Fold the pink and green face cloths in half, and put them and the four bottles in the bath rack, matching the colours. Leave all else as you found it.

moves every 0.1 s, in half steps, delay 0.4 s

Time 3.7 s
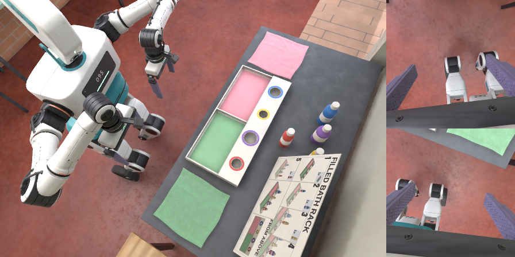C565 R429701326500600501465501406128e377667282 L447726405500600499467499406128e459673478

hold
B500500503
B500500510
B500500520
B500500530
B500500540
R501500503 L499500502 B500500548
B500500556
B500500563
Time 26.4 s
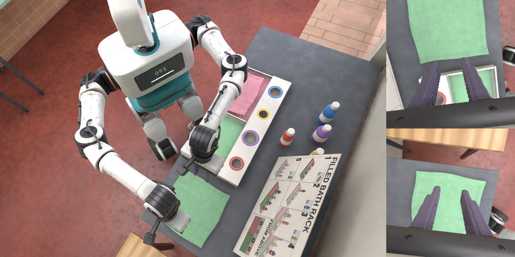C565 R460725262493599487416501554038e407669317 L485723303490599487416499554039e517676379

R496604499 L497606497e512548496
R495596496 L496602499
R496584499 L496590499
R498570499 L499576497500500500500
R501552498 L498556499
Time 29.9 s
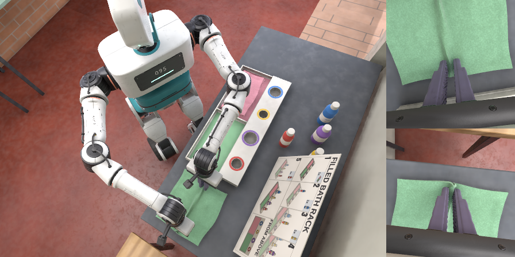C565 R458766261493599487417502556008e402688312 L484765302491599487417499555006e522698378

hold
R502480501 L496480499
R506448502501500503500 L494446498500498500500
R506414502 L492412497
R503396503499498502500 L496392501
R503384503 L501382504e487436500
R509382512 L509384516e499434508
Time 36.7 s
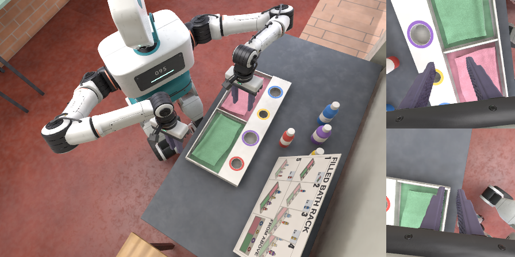C565 R455729328502598482415511551022e379660319 L534729376504600493423507564075e566686443

R391482459 L634494492513516488500e495482483
R395480461 L635494495513516488500e493478476
R399482467 L635492497511516487500e494484468
R407484474 L633492496511516487500e492488461
R429488479 L625496495511516487500e491486448
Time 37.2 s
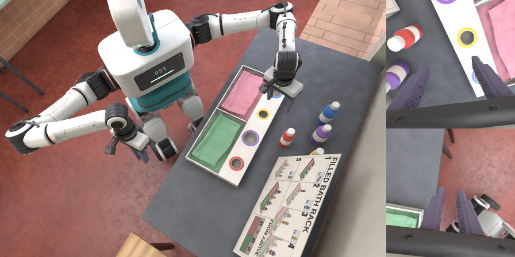C565 R424724318502598482415511551022e346670325 L570727374511599504434504575078e565682442

R453492483 L615496492510514489500
R475496491 L591498494508510490500
L565500497507508492500
L536500500
hold
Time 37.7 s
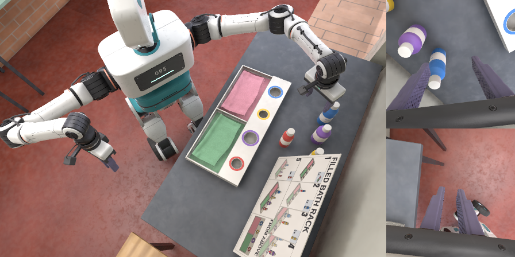C565 R401720310502598482415511551022e330681334 L604725372520597513447500585078e562678429

hold
hold
hold
L508534501
L515570501
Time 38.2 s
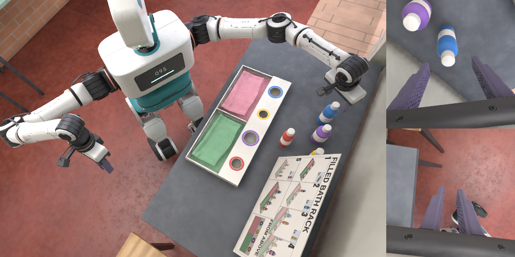C565 R399719310501598482415511551022e330681335 L616724371524596515451498587078e560678424

L516590503501500498500
L511592504
L506576502
L502554501
L502526501
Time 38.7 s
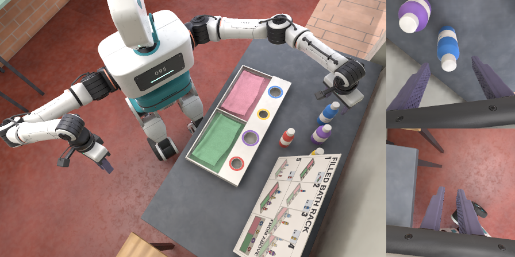C565 R399719310501598482415510551022e330681335 L618735372524596516451498587078e562684425

hold
hold
L498500499
hold
L500500500500500500460
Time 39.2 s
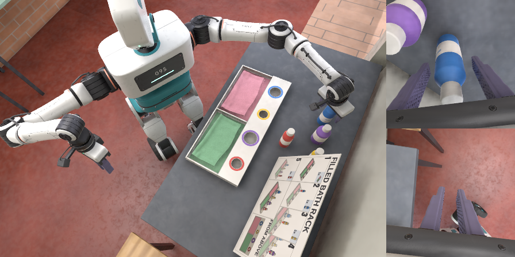C565 R399719310501598482415510551022e330681335 L619750372525595516451499587078e564690427

L500500500500500500460
L500500500500500500460
hold
hold
L500500500500500500473
hold
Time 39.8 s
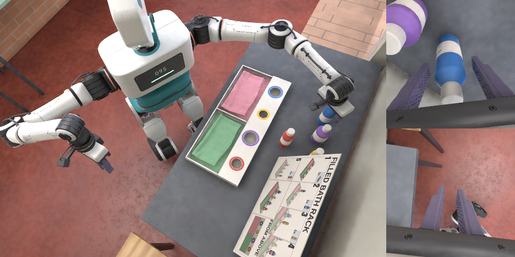C565 R399719310501598482415510551022e330681335 L619750372525595516451499587075e564690427

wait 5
L500470500e497480497
L497438501500504500500
L471422515498516499500
L444426538500528500500
L430450554500534500500
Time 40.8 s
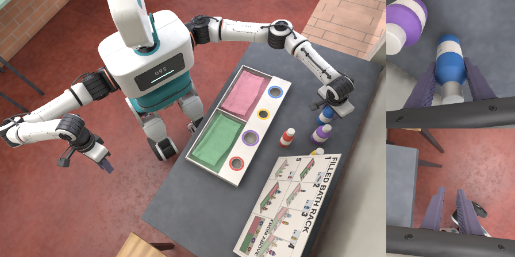C565 R399719310501598482415510551022e330681335 L619748372525595516451498587047e563688427

R500500500 L422478559501540503500
L412490564501544503500
L404492568501546503500
L403494570501548503500
L407496571501548503500
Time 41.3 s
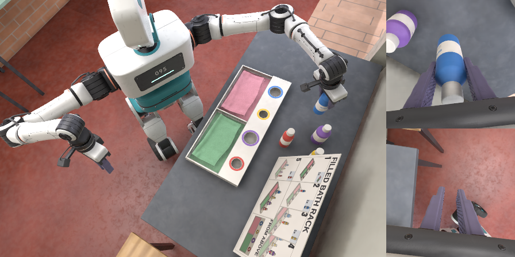C565 R399719310501598482415510551022e330681335 L607733381529595509471500596047e566685449

L415506566501544503500
L424520554501538503500
L448532534501526503500
L473538516501512503500
L490530505
